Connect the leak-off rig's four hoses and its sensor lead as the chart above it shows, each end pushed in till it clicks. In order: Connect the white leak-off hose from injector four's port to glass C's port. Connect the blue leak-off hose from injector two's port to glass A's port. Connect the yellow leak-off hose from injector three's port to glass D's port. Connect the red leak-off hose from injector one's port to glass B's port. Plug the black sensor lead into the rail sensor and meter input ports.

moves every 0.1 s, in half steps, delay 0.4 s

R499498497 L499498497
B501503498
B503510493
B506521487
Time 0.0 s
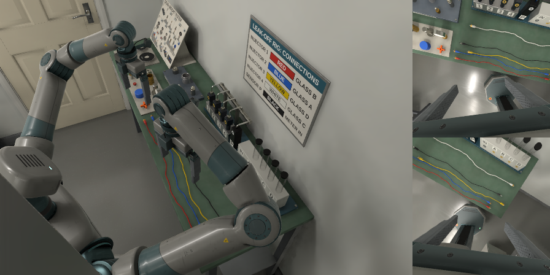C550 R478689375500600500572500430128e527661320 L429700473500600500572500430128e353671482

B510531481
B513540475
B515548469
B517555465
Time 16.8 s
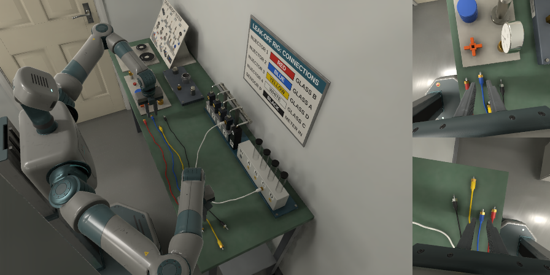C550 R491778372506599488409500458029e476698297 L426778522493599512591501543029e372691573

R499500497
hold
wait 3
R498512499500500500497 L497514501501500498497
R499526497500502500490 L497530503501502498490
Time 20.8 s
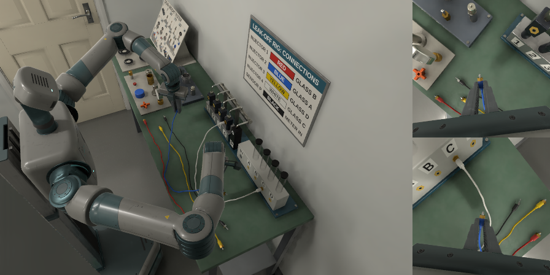C550 R514775404511599494463499407012e490693324 L463765516503599512594501467012e394684561

R550498569501452498500 L585476486500548500500
R548500562501452498500 L580480493498548499500
R547502555500452500500 L574484497499548497500
R543502543502452501500e508510544 L564490502499548497500
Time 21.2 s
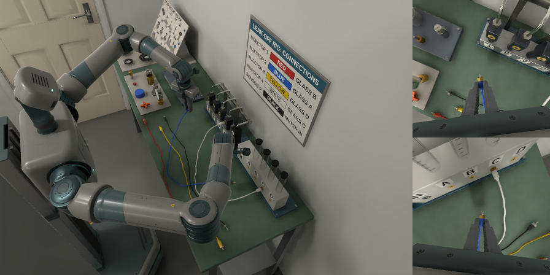C550 R523775416511599498490499401012e494694335 L478760514506599511582501442012e403684555

R539502533502452501500 L553494506501546498500
R532502523501460498500 L541496505501540498500
R524502516501468498500 L529498507501532498500
R515500510501480498500 L517498507
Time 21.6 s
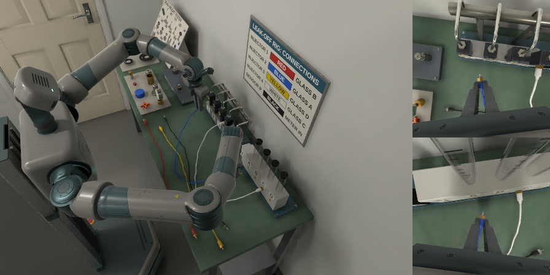C550 R531776426511599501517499401012e496695345 L492758513509599508563501422012e411685550

L507500505500510500500
hold
R498498499 L498498499
hold
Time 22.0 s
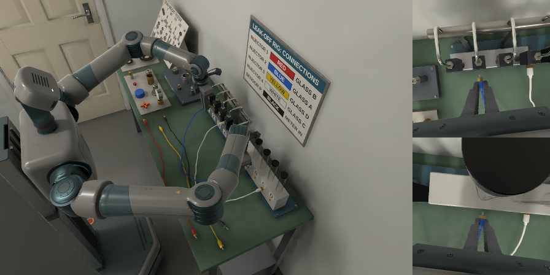C550 R536776430510599504537500407012e497697349 L498757513510599506546500411012e414687547

hold
R500498500 L502498501
R503500503 L506500500
R507500505 L510500502
R510498506 L511500504
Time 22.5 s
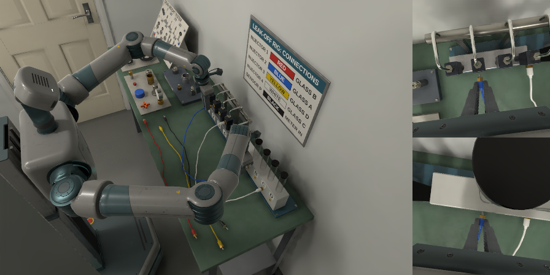C550 R537777431510599505541500409012e497697350 L499757514510599505542500409012e415687547

R514498508 L514498508
R514496508 L516498508498500499500
R518498509 L518498509
R520498510 L520498510
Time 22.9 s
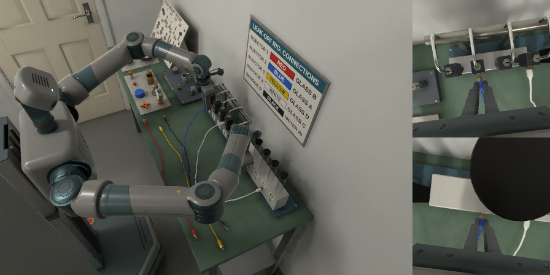C550 R538777431510599505541500409012e497697350 L501758514510599505542500409012e415688546

R522498511501500498500 L522498511
R522498509 L522498511
R517498507 L518498509
hold
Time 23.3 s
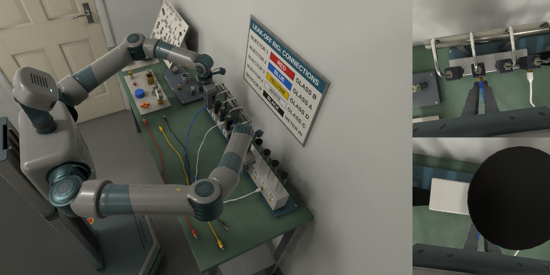C550 R540777432509599504541500409012e497698353 L502758515509599504542500409012e417688545

hold
hold
R509500504 L509498504e495490502
R502500501502500494517 L504498501502500494517
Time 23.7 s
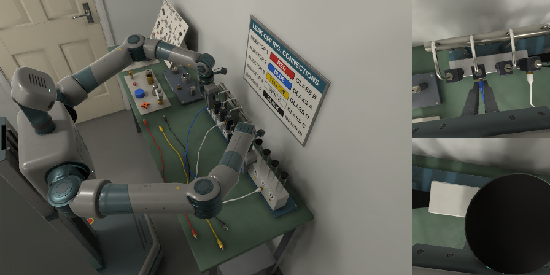C550 R541777432508600504542500409012e498699355 L503758515508600504542500409012e418689543

R500498500 L502498501
hold
R493496497
R489490496 L488490497
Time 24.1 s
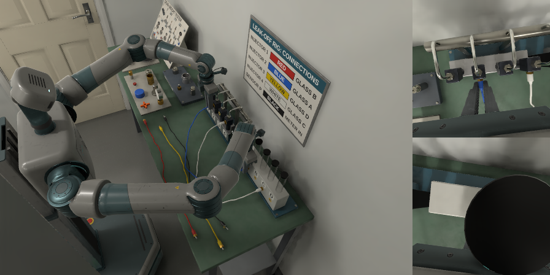C550 R541777432508600503542500409012e498699355 L503758515508600504542500409012e419689543

R486480492 L483486493
R484472487500504500500 L480480492501496498500
R475464471500514500500 L468470487500486500500
R467462453500526500500 L455460484500474500500
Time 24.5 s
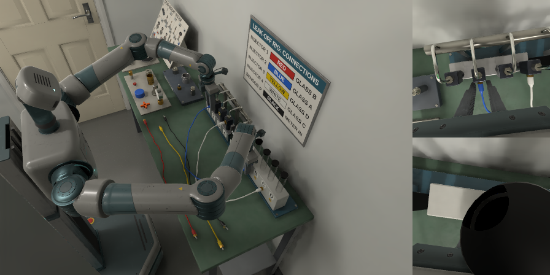C550 R542777433510599504542500409029e498698353 L504758516510599505542500409029e418687544

R460466433500536500500 L438460482500462500500
R459476419500542500500 L426468479500456500500
R462484412500546500500e482484426 L419486481500454500500
R463492408498548499500 L417504482500452500500
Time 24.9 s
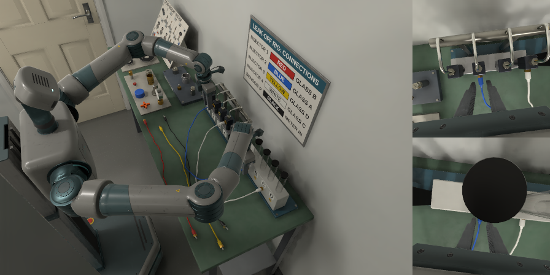C550 R539773430511599504538500407029e497696350 L501755514510599505545500411029e416686545

R466496407498548499500 L418518485500452500500
R466498407498548499500 L418524485500452500500
R466498407500548500500 L418530485499452502500e476498518
R463500408500548500500 L418532485499452502500
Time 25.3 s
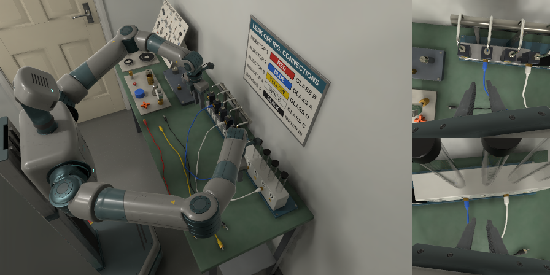C550 R533769419512599502518500402029e494693338 L491750511510599508563500422029e410681549

R463504408499548502500 L418534485499450502500
R463504408499548502500 L420534485500450500500
R466504407497548501500 L420536485500450500500
R463504408498548499500e465508432 L420536484500452500500
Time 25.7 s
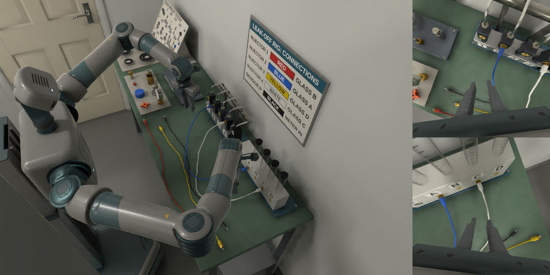C550 R528769401513599498487500401029e490692325 L476754509507599511584500445029e404680553

R463506408498548499500e462508433 L422538484499452502500
R461506407500548500500e459510434 L423540487499452502500
R463510408500548500500e457512436 L425542488499452502500
R463510410500548500500 L427542488500452500500
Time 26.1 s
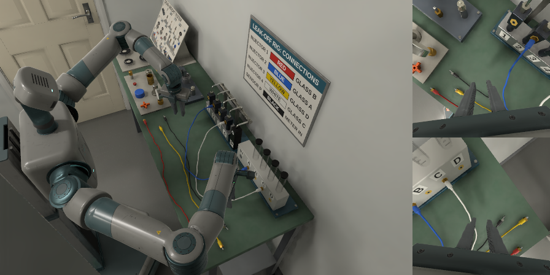C550 R522770386511599495461499408029e485693312 L463760506504599512596500471029e400680556

R465514415498548499500 L433542489502452501500
R466516422498548499500 L439540491502452501500e498514506
R473518433498548499500 L452538492500452500500e501514503
R478520446498548499500 L461534495500452500500
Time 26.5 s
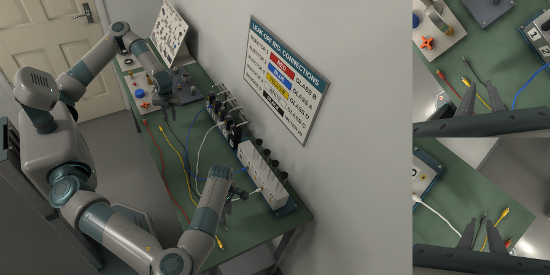C550 R517771373510599492440500420029e478695300 L453766504501599513600500494029e398681558

R483522461498542499500 L473530498500458500500
R488522476500532500500 L482524502500468500500
R494516489500520500500 L490516503500480500500
hold
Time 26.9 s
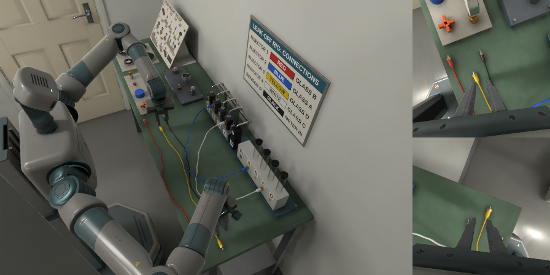C550 R512775358508599489419500442029e470698290 L442774502497599513597500525029e397684560

hold
hold
hold
hold
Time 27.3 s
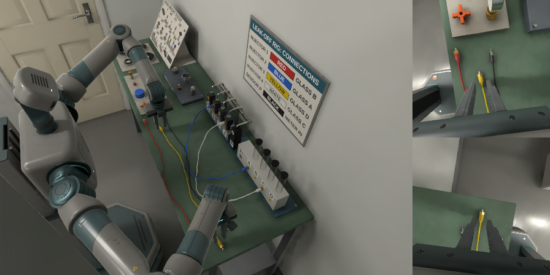C550 R510778354506599488410500457029e468700288 L440778502494599513591500541029e397686560

hold
L497500501
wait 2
R499512497500498500497 L496514505500496500497
R500526496500496500490 L494528509500494500493
R500538494500496500496 L494538509500492500500
R500540496500496500500 L494538509500492500500
R500534496 L495534507
R499526497 L496526505
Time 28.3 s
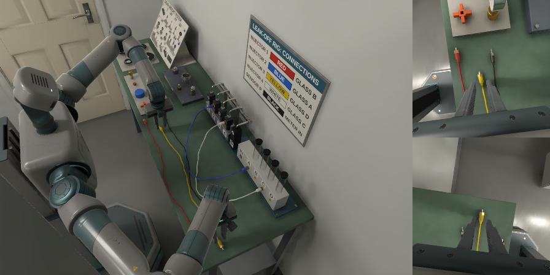C550 R510779354506599488409500458026e468700288 L440779502494599513590500543027e397687560

R499514497 L495516502
hold
hold
R497498501498500499497 L497500501498500499497
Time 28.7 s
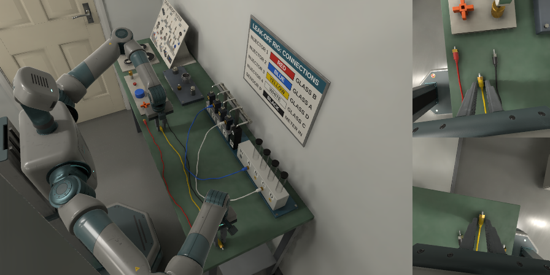C550 R511784353505599488410499456022e468702288 L439784503493599513589500546022e397691561

hold
hold
L497498501500500500500
hold
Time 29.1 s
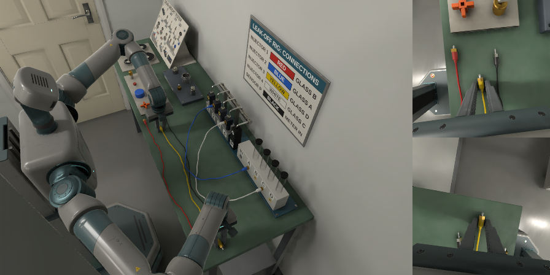C550 R511787353506599488410500456022e468703287 L439787504493599513588500547022e398693561

R497498501500500500481 L497498501500500500481
hold
hold
hold
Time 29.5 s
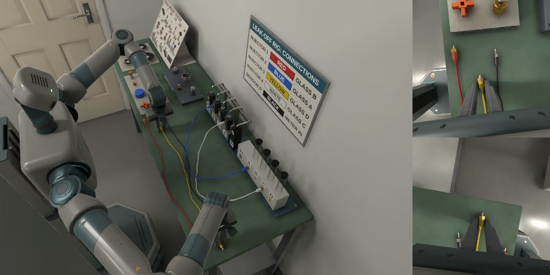C550 R511787353506599487410499456019e468703288 L439787504494599512588500547019e397693562

R497494501 L499492497
R498486506500498500500 L498480495500502500500
R502474512501490498500 L504464489500510500500e509472488
R508462518500480500500 L515450484500520500500
R518458526502470501500 L533440483500532500500
R529458535502462501500 L551438486500542500500
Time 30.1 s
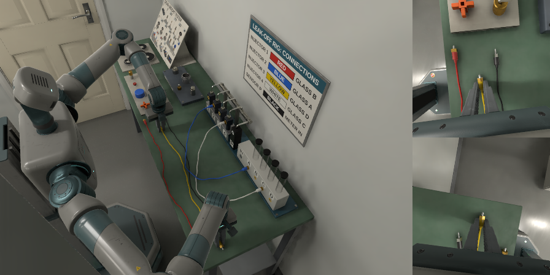C550 R511787353506599487410499456012e468703288 L439787504493599512588500547012e397693562

R539466541500456500500e529478535 L563440488500548500500
R547472544500454500500e533478541 L569446493500550500500
R550478548500452500500 L572450492498550499500
R553482547500452500500 L574452493498550499500
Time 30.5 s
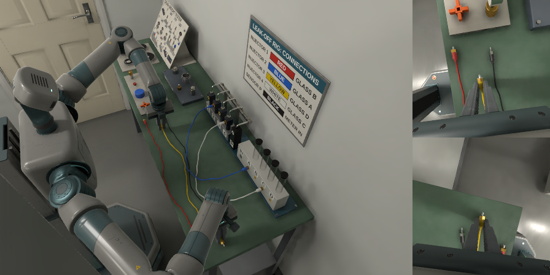C550 R512782355507599488415500448012e469702289 L441780501495599513592500538012e398688560

R554486547500452500500 L576454492498550499500
R554488547500452500500 L578456492500550500500
R556488548501454498500 L580458493500550500500
R556490548501454498500 L579458495499550497500
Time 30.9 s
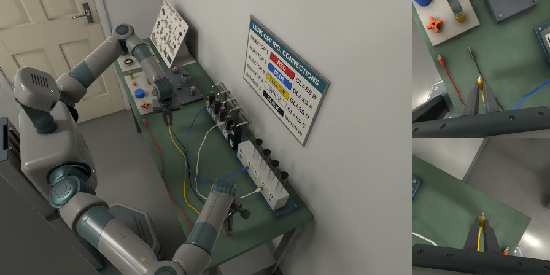C550 R520778362509599490431499428012e474698294 L452771500498599513599501512012e403683555

R554492547501454498500 L578458494499550497500e532490468
R555494546500452500500 L579460495499550497500
R554494547500452500500e532496556 L580462493498550499500
R557496546500452500500e531496557 L581464491498550499500
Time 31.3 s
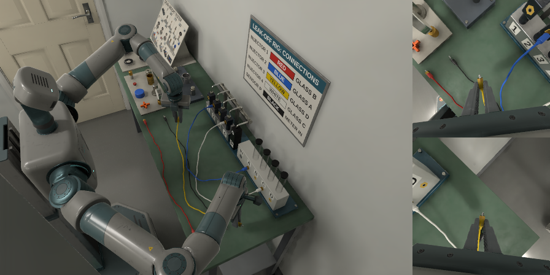C550 R529776370511599493453499412012e479697302 L466764498501599513599502483012e408681551

R556498544500454500500e528500554 L582468494500550500500
R552500542502454501500e525502551 L583476496501550498500
R547500538503452499500 L579488501501550498500
R543502532501452498500 L573498505499550497500
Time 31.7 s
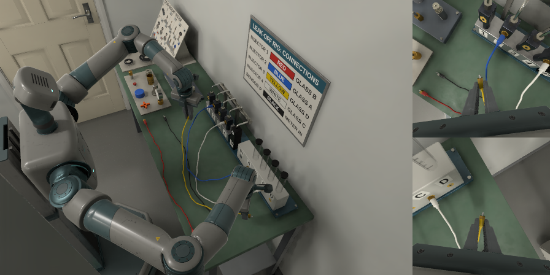C550 R537775376512599496475499403012e484697309 L477758497504599511591501459012e413680546

R536500527501452498500 L563508510499550497500
R532500523500454500500 L553516512499550497500
R525500518500458500500 L541518512499546497500
R520500514500464500500 L530518512501538498500
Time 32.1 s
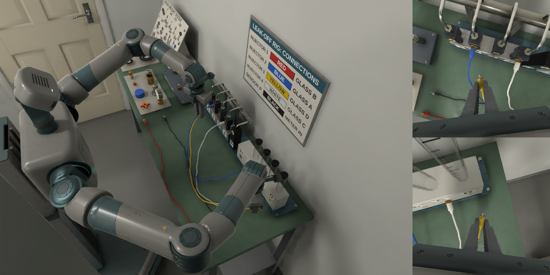C550 R548776384511599500505499400012e488696318 L493754496507599509574501433012e419681540

R513500510501474498500 L519512507500526500500
R507498505 L509506504500516500500
hold
L497500501
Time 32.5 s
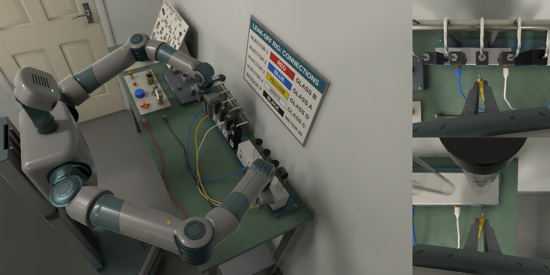C550 R554776388511599503531500405012e490698322 L503756498509599506552500415012e423685537

hold
hold
hold
R500496504499500502500 L501498503501498498500
